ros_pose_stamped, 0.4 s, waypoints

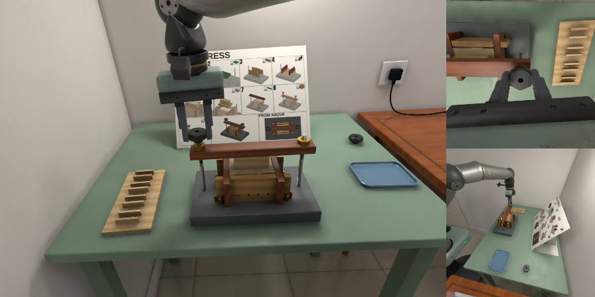R 425 438 937, 0 0 -100, -9 100 0, 34. Base. Camera -19 381 1156, 87 2 -50, -1 -100 -6
pose: {position: {x: 0.4249, y: 0.4377, z: 0.9366}, orientation: {x: -0.045, y: 0.999, z: -0.001, w: 0.000}}
gripper: {position: 0.0344}
base: {forward: 0.0000, left: 0.0000, turn_left: 0.000}

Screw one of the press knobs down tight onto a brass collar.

pose: {position: {x: 0.4249, y: 0.4397, z: 0.9346}, orientation: {x: -0.005, y: 1.000, z: -0.002, w: 0.000}}
gripper: {position: 0.0274}
base: {forward: 0.0001, left: 0.0000, turn_left: 0.000}
